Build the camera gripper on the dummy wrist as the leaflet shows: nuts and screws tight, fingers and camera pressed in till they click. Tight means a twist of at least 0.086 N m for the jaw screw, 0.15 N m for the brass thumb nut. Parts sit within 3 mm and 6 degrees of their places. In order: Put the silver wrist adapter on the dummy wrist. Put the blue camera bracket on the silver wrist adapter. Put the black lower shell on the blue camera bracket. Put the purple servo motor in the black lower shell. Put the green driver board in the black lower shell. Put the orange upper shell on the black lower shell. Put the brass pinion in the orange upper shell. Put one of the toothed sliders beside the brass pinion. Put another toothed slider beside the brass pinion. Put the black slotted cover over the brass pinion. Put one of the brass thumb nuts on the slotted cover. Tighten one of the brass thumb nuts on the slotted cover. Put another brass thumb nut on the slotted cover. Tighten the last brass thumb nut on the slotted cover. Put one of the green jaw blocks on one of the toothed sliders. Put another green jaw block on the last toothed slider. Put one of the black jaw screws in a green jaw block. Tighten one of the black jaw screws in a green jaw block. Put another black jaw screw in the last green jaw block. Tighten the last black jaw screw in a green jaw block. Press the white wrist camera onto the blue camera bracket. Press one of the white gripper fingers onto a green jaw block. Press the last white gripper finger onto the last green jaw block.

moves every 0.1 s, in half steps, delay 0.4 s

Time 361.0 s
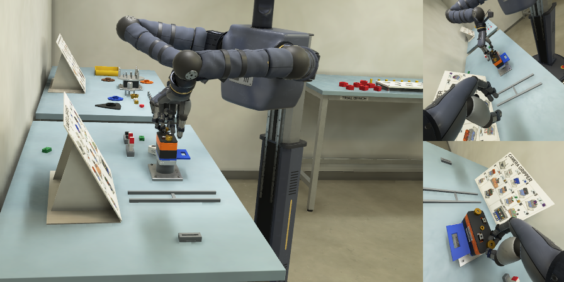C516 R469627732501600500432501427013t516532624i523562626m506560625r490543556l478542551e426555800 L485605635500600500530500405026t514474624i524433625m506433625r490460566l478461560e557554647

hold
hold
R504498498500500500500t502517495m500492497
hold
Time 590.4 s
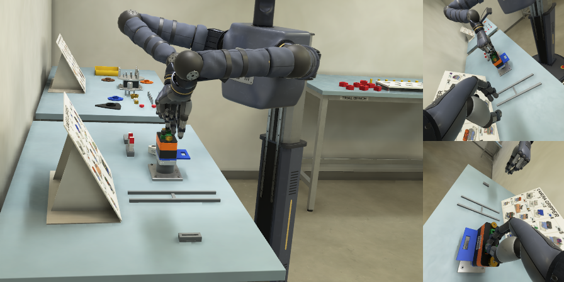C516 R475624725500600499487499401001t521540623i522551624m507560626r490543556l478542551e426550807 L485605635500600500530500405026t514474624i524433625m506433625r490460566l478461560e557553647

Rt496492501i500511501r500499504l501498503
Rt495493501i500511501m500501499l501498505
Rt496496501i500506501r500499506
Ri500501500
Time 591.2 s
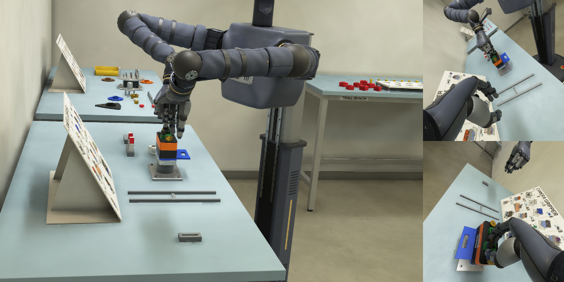C516 R474624725500600500486500401023t516529624i524567625m507566625r490541562l479539556e426550807 L485605635500600500530500405026t514474624i524433625m506433625r490460566l478461560e557553647

Rr500500502l500500502
R500500500500494500500r500499501
R500500500502478499500e503484507
R498500501502462499500
R498500501500446500500
R501500502500442500500e512454502
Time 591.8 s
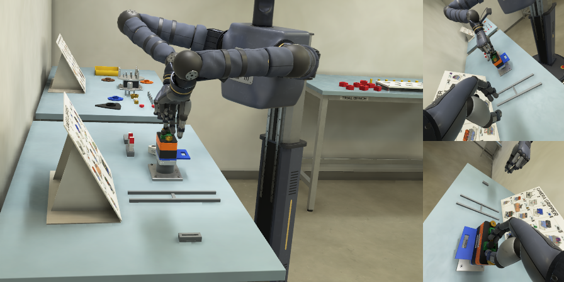C516 R474624725500600500487500401022t515528624i523565625m507565625r490541565l478539559e426550807 L485605635500600500530500405026t514474624i524433625m506433625r490460566l478461560e557553647

R500498500499446498500
R499498498499454498500e505484496
R499500498500460500500e493520505
R498500501500466500500
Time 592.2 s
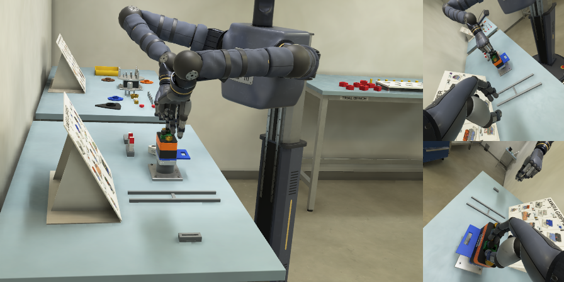C516 R474625725500600501513501401022t515528624i523565625m507565625r490540566l478539559e427545809 L485605635500600500530500405026t514474624i524433625m506433625r490460566l478461560e557553647

R499500503500472500500
R501500502500480500500
R502500499500486500500
hold
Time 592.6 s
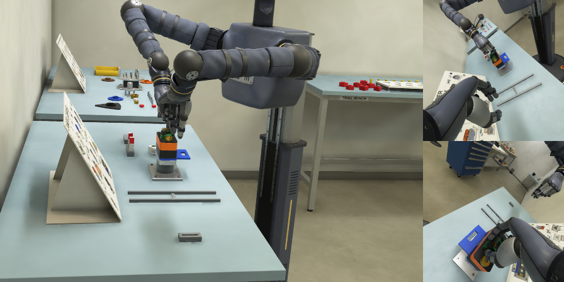C516 R474624725500600501546500411022t515528624i523565625m507565625r490540566l478539559e428541809 L485605635500600500530500405026t514474624i524433625m506433625r490460566l478461560e557553647

R500500500
R501500502500498500500
hold
hold
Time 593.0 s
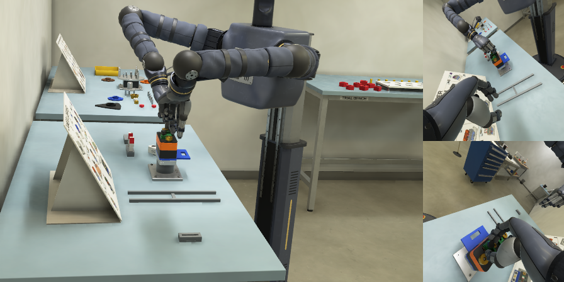C516 R474624725500600501559500420022t515528624i523565625m507565625r490540566l478539559e427546809 L485605635500600500530500405026t514474624i524433625m506433625r490460566l478461560e557553647

Rt500504500i500496500m500495500
hold
Ri500496500m500495500
Rt500503500i500496500m500495500
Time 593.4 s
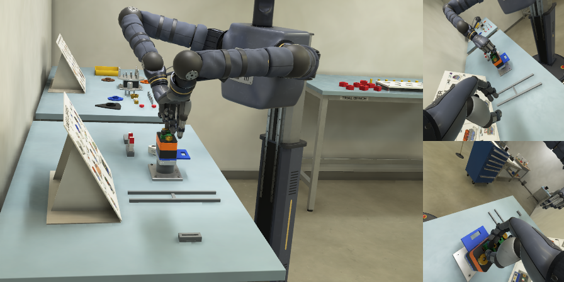C516 R474624725500600501561500421022t515528624i523565625m507565625r490540566l478539559e426547809 L485605635500600500530500405026t514474624i524433625m506433625r490460566l478461560e557553647

Rt500503500i500496500m500495500
Rt500504500i500495500m500494500
Rt500503499i500499499m500498499
Rt501511496i499496498m499496497r500501498l501500498
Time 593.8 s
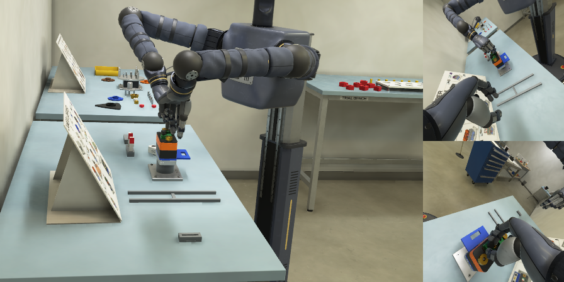C516 R474624725500600501561500421014t515532624i523561625m507560625r490540566l478539559e426547809 L485605635500600500530500405026t514474624i524433625m506433625r490460566l478461560e557553647

Rt501518493i498493497m499493495r500500497
Rt502519493i498491497m499491495l501500497
Ri498490497r500500497
Rt501517494r500500497l501500498
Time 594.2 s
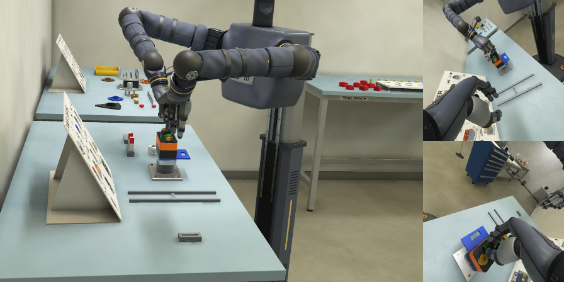C516 R474624725500600501561500421011t515532625i524559625m507558626r490540566l478539559e426547809 L485605635500600500530500405026t514474624i524433625m506433625r490460566l478461560e557553647

Rt501511497i499493498m500494498l501500498
R500500500500504500500r500500497l500500498
R498500501500510500500l500500498
R500500500500518500500r500501497l500500498e507472495
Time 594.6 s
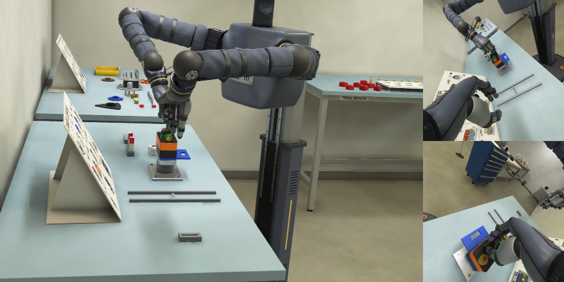C516 R474624725500600501561500421008t516535623i523559625m506557625r490540562l479539556e426547809 L485605635500600500530500405026t514474624i524433625m506433625r490460566l478461560e557553647

R500500500500526500500
R501500502500534500500r500501498l500501498e510468493
R501500502500542500500e502496504
R501500502500548500500
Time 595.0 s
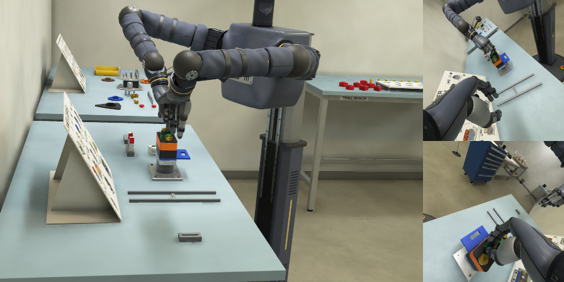C516 R474624725500600501557500418009t515534624i524559625m506557625r490540559l479540554e427546810 L485605635500600500530500405026t514474624i524433625m506433625r490460566l478461560e557553647

R500500500500554500500t504513496r499501499l500501499
R500500500500554500500t505514495m500493496
R499500498500550500500t506516494i498493497m500491495r499502499l500501499
R499500498498540501500t507514496i499495498m499491496
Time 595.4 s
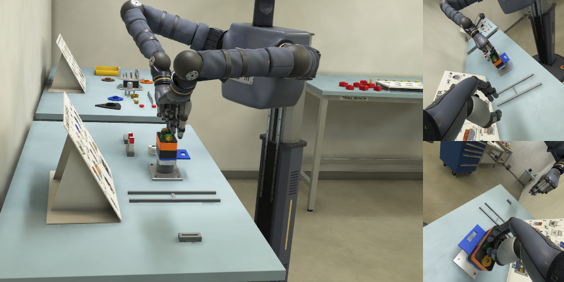C516 R474624725500600501533500406009t513534624i524558625m506558625r490541557l479540552e428541809 L485605635500600500530500405026t514474624i524433625m506433625r490460566l478461560e557553647

R499498498498528501500t508516495i498494498m499490496
R500498500500516500500t508518494i498492497m499490496
R500500500t508518494m500492497
Rt509517494m499492496
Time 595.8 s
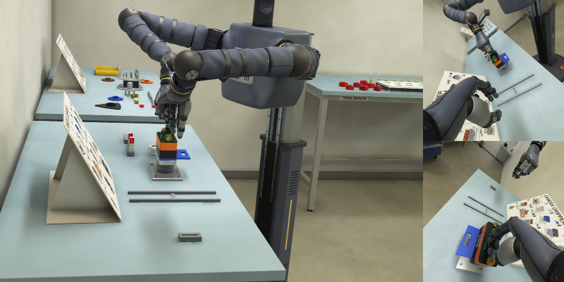C516 R474624725501600500497500400008t511535623i524557625m507558625r490542556l478542551e426548809 L485605635500600500530500405026t514474624i524433625m506433625r490460566l478461560e557553647

hold
hold
R500500500500516500500
R500500500500532500500
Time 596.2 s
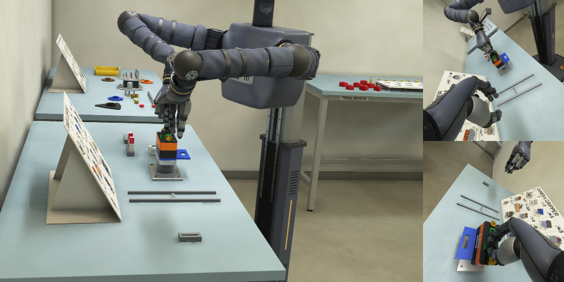C516 R474624725501600500487500401007t512535623i524558625m506556625r490543556l478542551e426550807 L485605635500600500530500405026t514474624i524433625m506433625r490460566l478461560e557553647

R500500500503552501500t510517494i498490496e506508452
R502500499503564501500i498488496m501496499
R504500498500560500500
R504500498500548500500t511517494i497487495m501501501e512506447
R502500499501532502500
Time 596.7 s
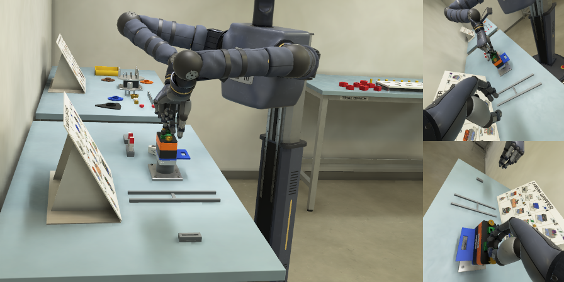C516 R474624725501600500472500404005t512536623i524559625m505553623r490543556l478542551e426551805 L485604635500600500530500405026t514474624i524433625m506433625r490460566l478461560e557553647

R503500497501520502500
R503500497500510500500t512516494m500499499
hold
Rt514517493i497487494
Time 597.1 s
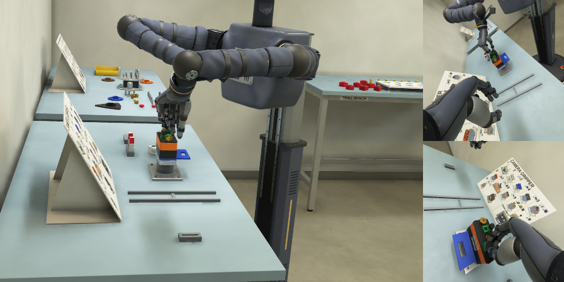C516 R474624725501600500437501422004t512536623i525559625m506552623r490543556l478542551e428553794 L485605635500600500530500405026t514474624i524433625m506433625r490460566l478461560e557554647

hold
Rt510512496i497489496
Rt503504499i499496499m500499500
Rt500499500i500500501m500501500
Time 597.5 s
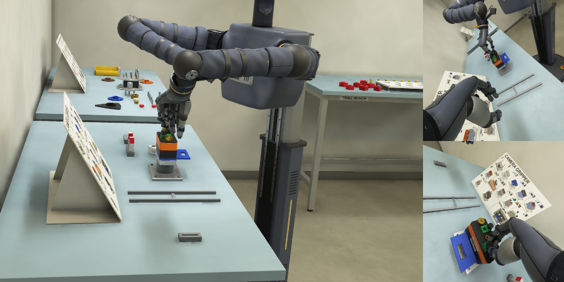C516 R474624725500600500432500427004t511537623i524559625m506553623r490543556l478542551e429553791 L485604635500600500530500405026t514474624i524433625m506433625r490460566l478461560e557554647

Rt500497500i500501500m500503500
R502500499t500497500i500503500m500505500
Rt500496500i500504499m500505500
Rt502494501i500505500m500508502r500498504l500499504
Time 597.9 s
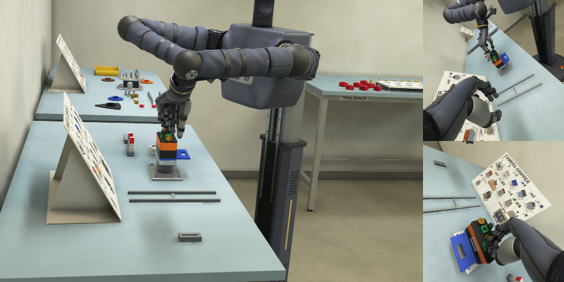C516 R474624725500600500432500427005t511537623i524560625m506552623r490543556l478542551e429553791 L485604635500600500530500405026t514474624i524433625m506433625r490460566l478461560e557554647

Rt503495501i499502500m500508502r500499504l500499503
Rt503497501r500498507l501498506
Rl500500503
Rt501500500m500502500r500500504l500501503
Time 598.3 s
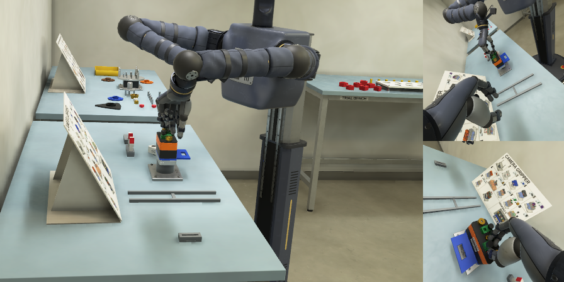C516 R474624725500600500432500426013t511532623i525564625m506557623r490543556l478542551e429553791 L485605635500600500530500405026t514474624i524433625m506433625r490460566l478461560e557554647

Rt501500500r500500502l500500502
Rr500500502
hold
Rr500500502l501500501
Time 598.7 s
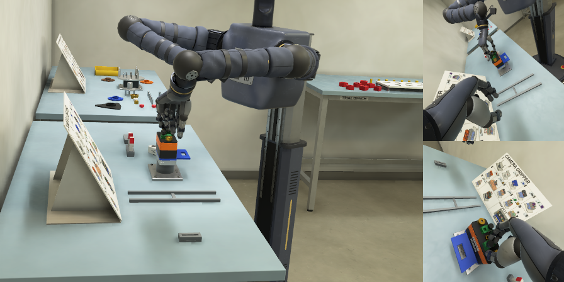C516 R474624725500600500432500426021t514528624i524565625m506564625r490540563l478540556e429553791 L485605635500600500530500405026t514474624i524433625m506433625r490460566l478461560e557554647

R500498500t500498500i500502500m500502500l501500501
R500486500
R499474503500504500500l500499501
R491478515500516500500
R484490524500528500500
R480500528500534500500
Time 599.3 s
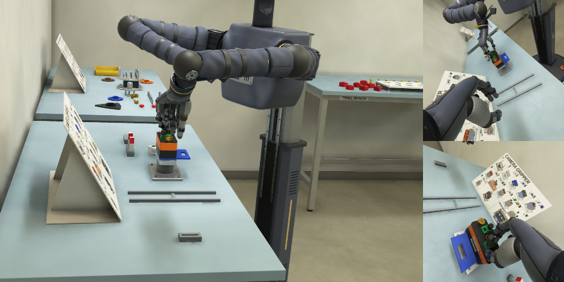C516 R474624725500600500432500426023t515528624i524566625m506566625r490541566l479540559e429553791 L485605635500600500530500405026t514474624i524433625m506433625r490460566l478461560e557554647

R481506526501532502500e497502499
R488516518501520502500e501504493
R495526509500508500500
R499530503
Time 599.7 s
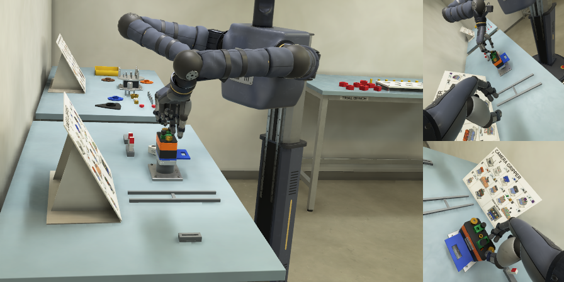C516 R472620728501600500423500437026t515527624i524567625m506567625r490540566l478539560e429551792 L485605635500600500530500405026t514474624i524433625m506433625r490460566l478461560e557554647

R500528500
R500518500
hold
hold
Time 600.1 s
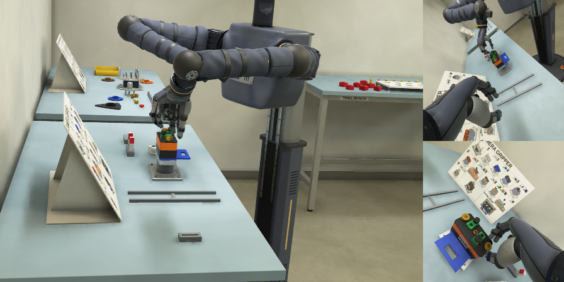C516 R469624731500600500415500447026t515527624i524567625m506568625r490540566l478539560e429553792 L485605635500600500530500405026t514474624i524433625m506433625r490460566l478461560e557553647

hold
R500502500t500505500i500495500m500496500
R500506500501500502500
R502506499i500495500m500496500
Rt500499500i500495500m500496500
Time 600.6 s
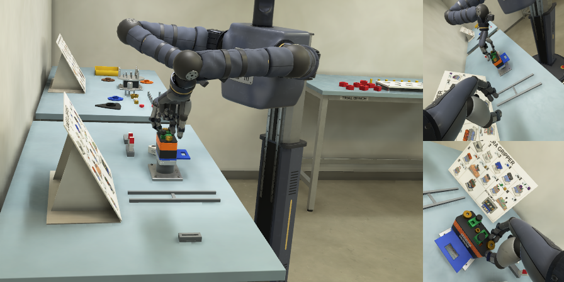C516 R469628731500600500415500447026t515527624i524567625m506568625r490540566l478539560e428556791 L485605635500600500530500405026t514474624i524433625m506433625r490460566l478461560e557553647

Ri500499500m500496500
R500502500500502500500m500496500
Rt502510498i499494498m500497499r500500499l501500499
R501502502500502500500t503521494i498489496m499493496r500500497l501500497
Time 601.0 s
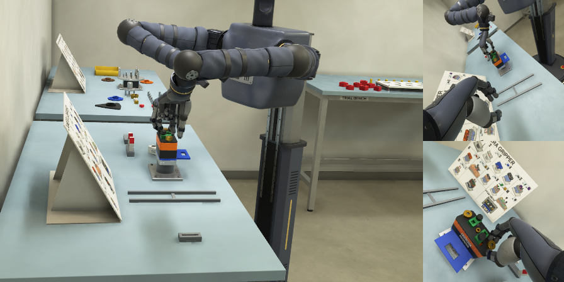C516 R469628731499600500415500447018t514530624i524563626m506563625r490540566l478539560e429556790 L485604635500600500530500405026t514474624i524433625m506433625r490460566l478461560e557553647

R501502502500512500500t504528490i498485495m499488494
R500502500500524500500t503526490r500500497
R500502500500536500500t503526490i497484495r500500497l501501497e513510464
R502502499500548500500i497485494e520496450
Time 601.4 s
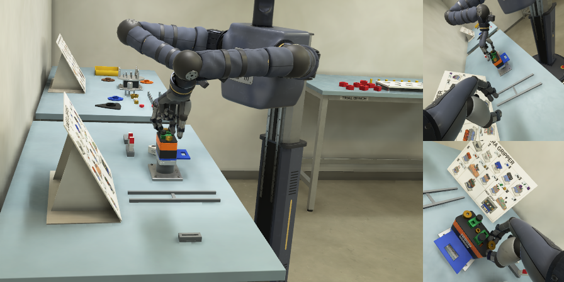C516 R469628731499600500415499448016t515530624i524561625m506561625r490540566l479539559e429557790 L485605635500600500530500405026t514474624i524433625m506433625r490460566l478461560e557553647

R500502500502560499500r500500497e526474443
R500502500502566499500t508526490m500488495r500500497l500500498e528474444
R501502502500560500500
R501500502500546500500t513526490i497488496m499487494r500501497l500500498
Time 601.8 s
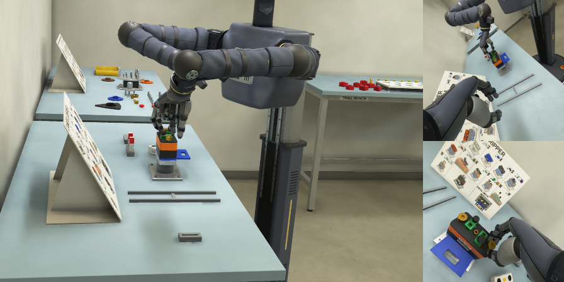C516 R469628731499600500406499466012t512532624i524559625m506560624r490540562l479540556e430558786 L485604635500600500530500405026t514474624i524433625m506433625r490460566l478461560e557553647

R501500502500530500500
R501500502500518500500
R499502503500510500500t514526490i496489495m500486493r500501498l500501499
hold
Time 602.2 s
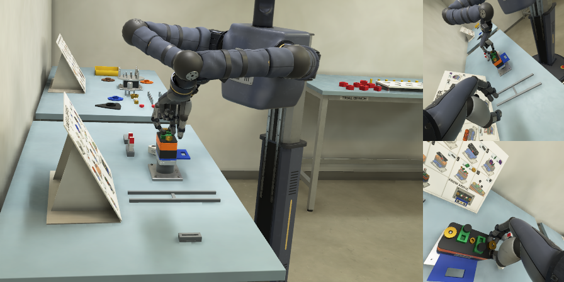C516 R469628731499600500400500509011t508533623i525557625m506562625r490540559l479540553e435555775 L485605635500600500530500405026t514474624i524433625m506433625r490460566l478461560e557554647

hold
hold
Rt507514496i498494498m500493497
Rt499500500i500499500m500499500
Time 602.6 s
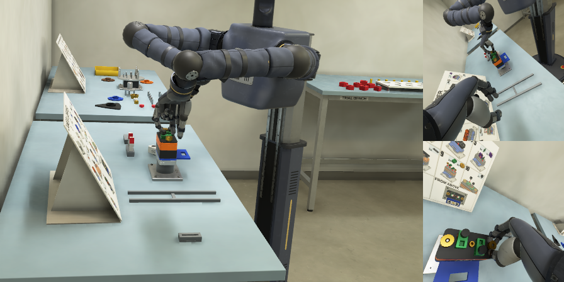C516 R469628731499600500402499521011t510533623i525557625m505561625r490541557l479541552e436557773 L485605635500600500530500405026t514474624i524433625m506433625r490460566l478461560e557554647

Rt500498500i500501500m500501500
Rt500497500i500503500m500502500
R502502504t501497500i500504500m500504500
Rt503495500i500508500m500506500r500499502l500499502
Rt504495501i500508500m501503500r500499506l501498503
Rt506495501i499508500l500499505
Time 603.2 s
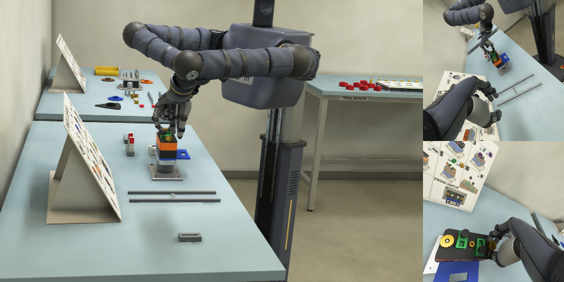C516 R469628731499600500402499521015t509531624i525559625m505563625r490542556l478541551e436557773 L485605635500600500530500405026t514474624i524433625m506433625r490460566l478461560e557554647

Rt506496501i498505500
Rt506496501i498500500r500500502l500500502
R499502498i499498500r500500502l500500502
Rr500500502
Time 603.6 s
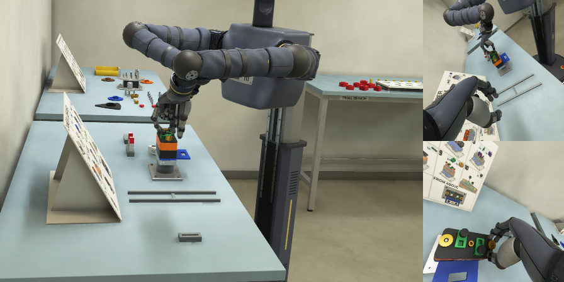C516 R470628731499600500402499521024t511528623i525567625m506568625r490541560l479539554e436557773 L485605635500600500530500405026t514474624i524433625m506433625r490460566l478461560e557554647

Rt503497501r500500502
Rr500500502l501500502
Rt502497501
R499492498e507478495
R499476498e509452496
R501460497t499500500e507446501
